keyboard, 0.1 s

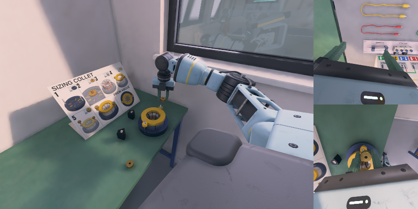R 36 401 568, 0 100 0, 97 0 -25, 31. L -630 235 -277, 0 100 0, -71 0 -71, 110. Base. Head -45 38. Camera 541, 0 62 79, 100 0 0

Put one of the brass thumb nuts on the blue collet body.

R> a4 s2 q3 x31
